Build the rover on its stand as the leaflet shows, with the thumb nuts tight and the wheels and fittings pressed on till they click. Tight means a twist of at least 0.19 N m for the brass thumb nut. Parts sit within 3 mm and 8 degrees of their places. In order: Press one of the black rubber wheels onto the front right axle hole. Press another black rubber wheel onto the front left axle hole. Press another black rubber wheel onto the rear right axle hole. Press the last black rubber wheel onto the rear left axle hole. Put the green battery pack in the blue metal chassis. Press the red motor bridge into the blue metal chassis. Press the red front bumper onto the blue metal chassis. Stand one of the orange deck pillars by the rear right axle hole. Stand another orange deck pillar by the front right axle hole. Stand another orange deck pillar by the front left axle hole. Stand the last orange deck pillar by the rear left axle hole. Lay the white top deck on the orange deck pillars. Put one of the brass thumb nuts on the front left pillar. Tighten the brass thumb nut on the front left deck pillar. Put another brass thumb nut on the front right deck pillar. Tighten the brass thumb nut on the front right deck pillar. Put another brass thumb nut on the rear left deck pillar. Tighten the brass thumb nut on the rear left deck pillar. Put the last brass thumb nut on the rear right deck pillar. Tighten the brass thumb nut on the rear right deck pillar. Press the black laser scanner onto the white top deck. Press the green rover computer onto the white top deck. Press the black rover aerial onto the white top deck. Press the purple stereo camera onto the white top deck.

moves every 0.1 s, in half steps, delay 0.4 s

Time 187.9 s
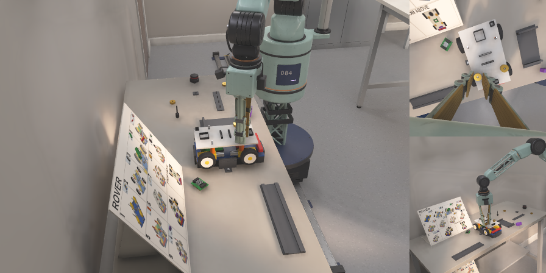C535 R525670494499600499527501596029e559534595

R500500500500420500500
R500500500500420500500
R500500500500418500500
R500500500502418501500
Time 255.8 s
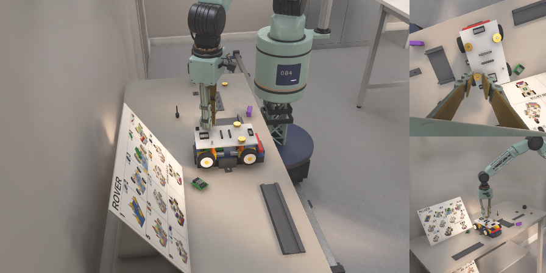C535 R499669513500600501474501404029e545528606

R500500500500418500500
R500500500500434500500
R500500500500466500500
hold
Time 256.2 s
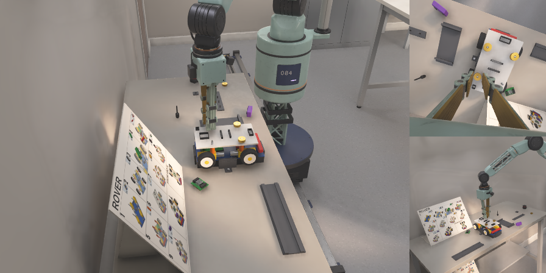C535 R499669513499600501534501406029e545528606

hold
R500500500500502500480
hold
hold
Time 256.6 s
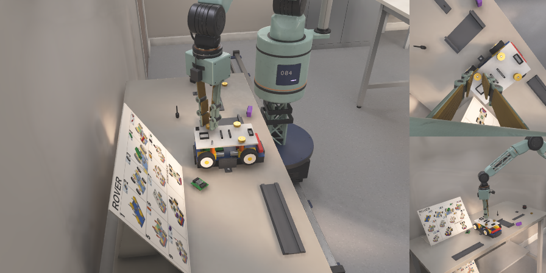C535 R499669513499600500572501430029e545528606

hold
R500500500500504500500
R500500500500530500500
R500500500500564500500
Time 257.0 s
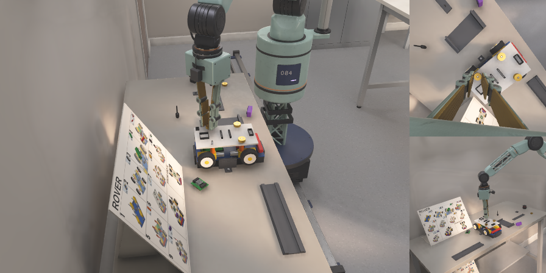C535 R499669513499600500572501430024e545528606

R500500500500580500500
R500500500500582500500
R500500500500582500500
R500500500500582500500
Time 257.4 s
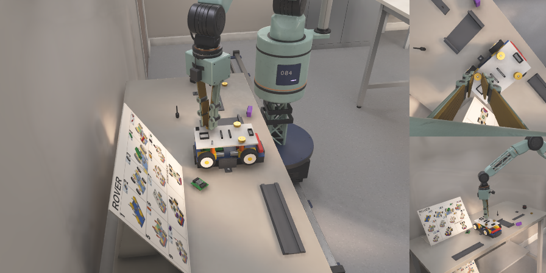C535 R499669513499600501565501424023e545528606

R500500500500584500500
R500500500500584500500
R499500497500582500500
R498500499500582500500
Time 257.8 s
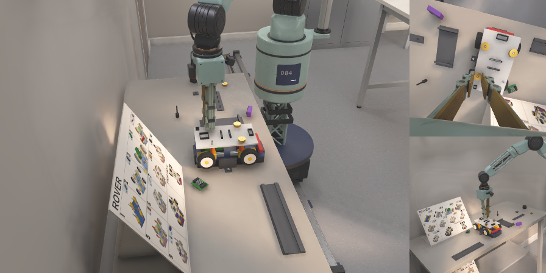C535 R499669513500600501510501401023e545528606

R500500500500584500500
R500500500500582500500
R500500500500582500500
R500500500500584500500
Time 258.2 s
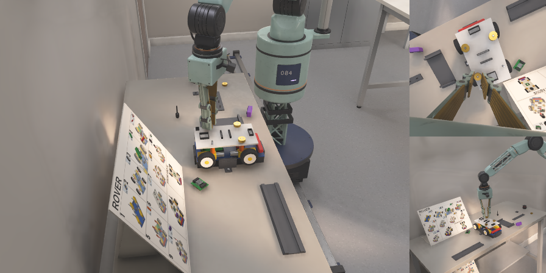C535 R498669513500600501450501413023e545528606

R500500500500584500500
R500500500500582500500
R500500500500582500500
R500500500500582500500
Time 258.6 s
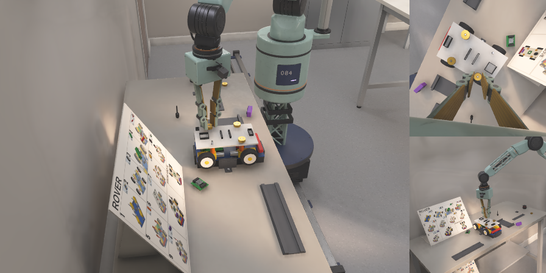C535 R498669513501600501412501452023e545528606

R500500500500584500500
R500500500500582500500
R500500500500582500500
R500500500500582500500
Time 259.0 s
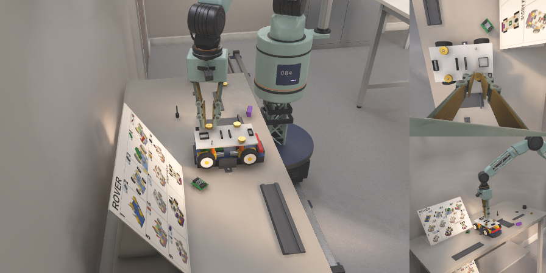C535 R498669513501600500401501512023e545528606

R500500500500582500500
R500500500500584500500
R500500500500584500500
R500500500500582500500
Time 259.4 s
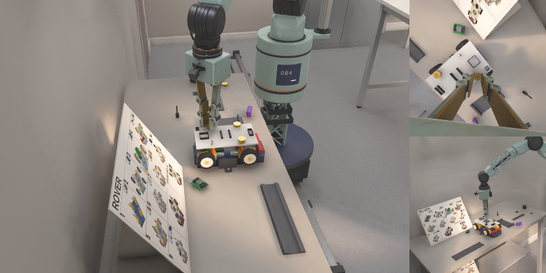C535 R499670514501600500426501567023e545528606

R500500500500582500500
R499500502500582500500
R499500502500582500500
R500500500500584500500
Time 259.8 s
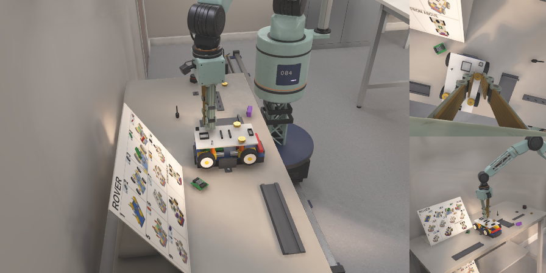C535 R499670513500600499487501599023e545528606

R500500500500584500500
R500500500500582500500
R500500500500582500500
R500500500500584500500
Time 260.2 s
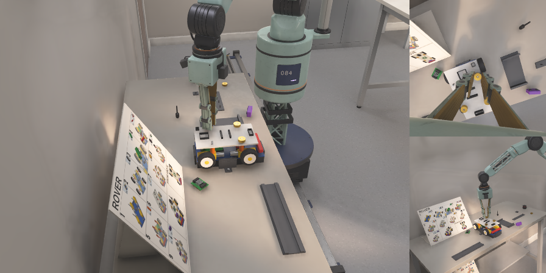C535 R499670514500600499547501588023e545528606

R500500500500584500500
R500500500500582500500
R500500500500570500500
R500500500500548500500
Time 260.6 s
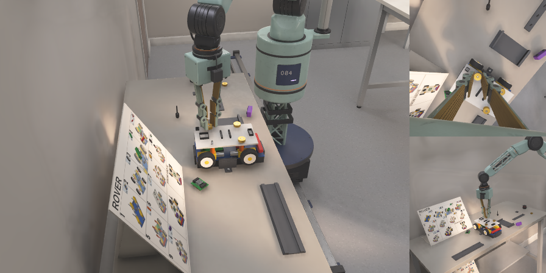C535 R499670513499600499590501544023e545528606

R500500500500526500515
R502500501500510500506
hold
hold
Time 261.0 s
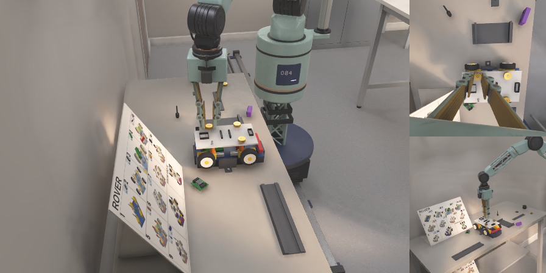C535 R499670513499600500599501487023e545528606

hold
hold
R498500499500480500500
R498498499500448500500
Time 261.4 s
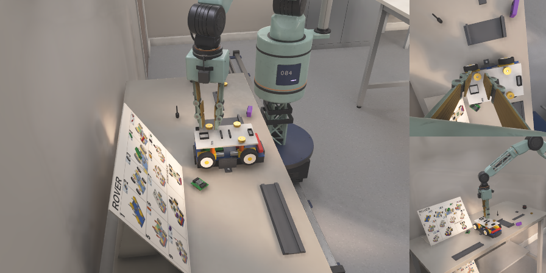C535 R499670513499600500597501475036e545528606

R500498500500426500500
R500498500500420500500
R500500500500418500500
R500500500500418500500
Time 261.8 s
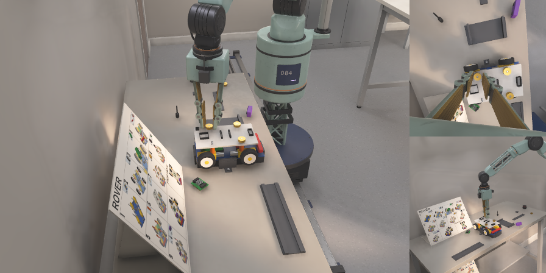C535 R499670513499600500598501480029e545528606

R500500500500420500500
R500500500500418500500
R500500500500418500500
R500500500500418500500
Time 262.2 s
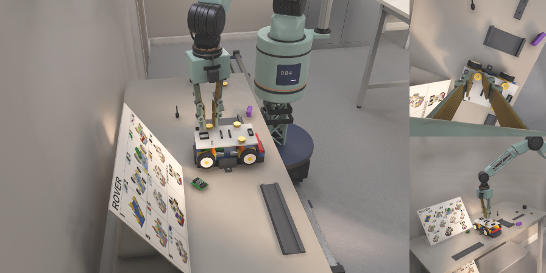C535 R499669513499600499593501537029e545528606

R500500500500420500500
R500500500500420500500
R500500500500418500500
R500500500500418500500
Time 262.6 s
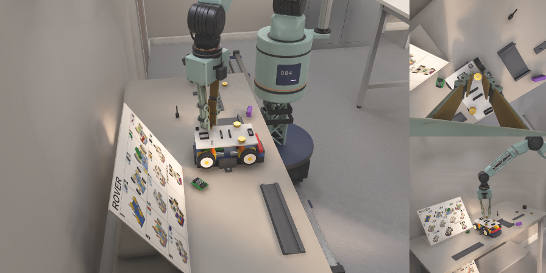C535 R499669513500600499561501579029e545528606

R500500500500420500500
R500500500500420500500
R500500500499418502500
R500500500499418502500
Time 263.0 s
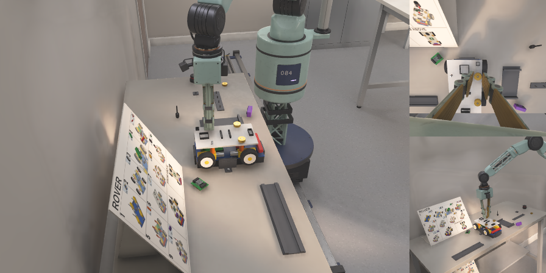C535 R499669513500600499497501600029e545528606

R502500501500420500500
R499500502502420501500
R499500502502418501500
R500500500500418500500
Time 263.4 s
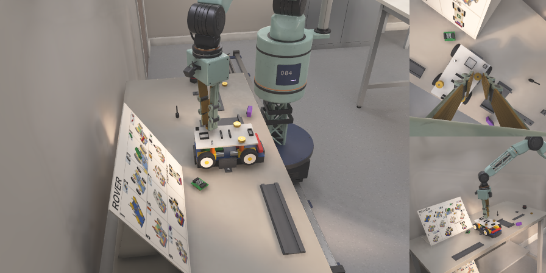C535 R498669513501600499440501580029e545528606

R498500499500420500500
R500500500500420500500
R500500500500438500500
R500500500500468500500
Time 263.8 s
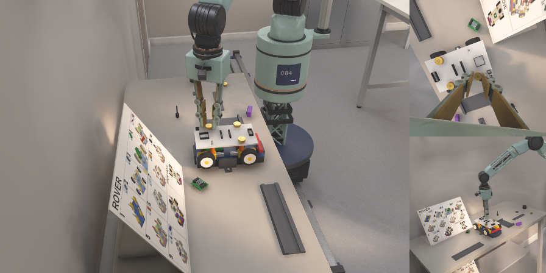C535 R499669514501600500408501538029e545528606

hold
hold
R500502500
R500502500500502500481
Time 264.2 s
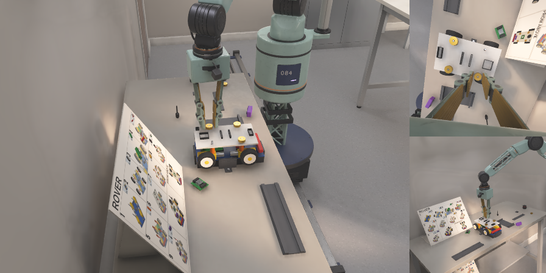C535 R498669514501600500403501476029e545528606

hold
hold
hold
R500500500500504500500
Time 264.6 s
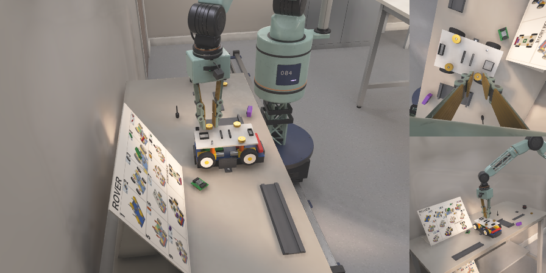C535 R498669514501600500404501473029e545528606

R500500500500532500500
R500502500500564500500
R500502500500580500500
R500502500500582500500
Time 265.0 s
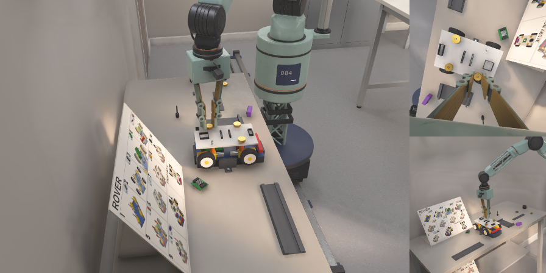C535 R498670514501600500404501473023e545528606

R500502500500580500500
R500502500500580500500
R500502500500582500500
R500502500500580500500
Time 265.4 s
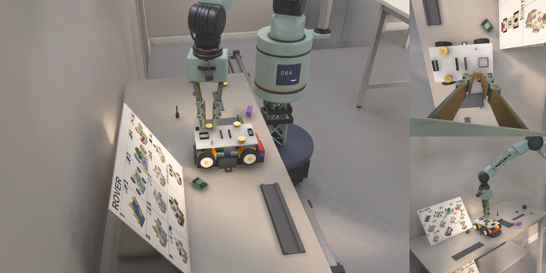C535 R498670514501600500402501520023e545528606

R500502500500580500500
R500502500498582499500
R500502500498582499500
R501502498500580500500
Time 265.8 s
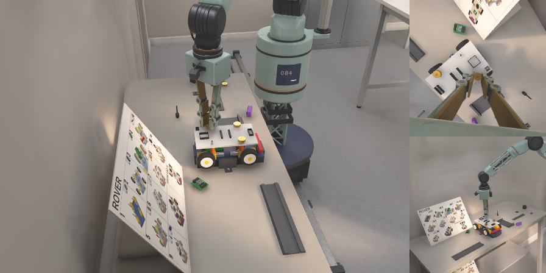C535 R498670514500600500431501572023e545528606

R499502497500580500500
R498500499500580500500
R498500499498582499500
R501500498498582499500
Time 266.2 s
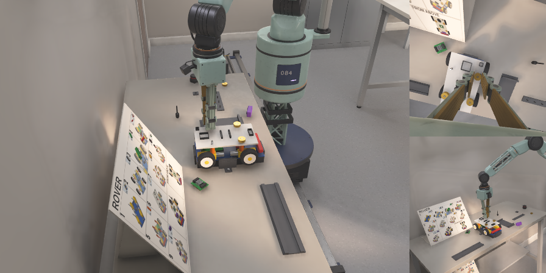C535 R499670514500600499484501599023e545528606

R501500498500582500500
R501500498499582502500
R500500500499582502500
R500500500498582499500
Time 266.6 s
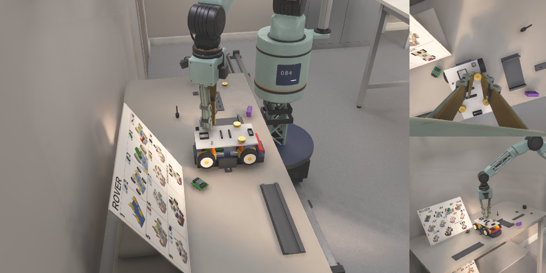C535 R499670514500600499543501590023e545529606

R500500500501582498500
R500500500500572500500
R500502500500550500500
R500500500500528500500
